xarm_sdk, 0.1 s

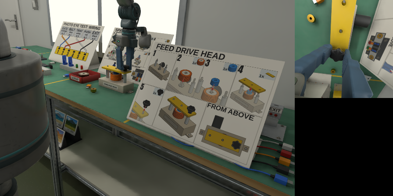R 624 13 115, 0 0 -100, 99 -14 0, 34. Base. Camera -149 -643 364, 77 53 -37, 59 -81 6
arm.set_servo_cartesian([624.2, 12.8, 115.0, 179.9, 0.0, 81.8])
arm.set_gripper_position(323)
base.move(0.0, 0.0, 0.0)

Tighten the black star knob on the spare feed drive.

arm.set_servo_cartesian([620.6, 7.9, 116.6, 180.0, 0.0, 69.3])
arm.set_gripper_position(268)
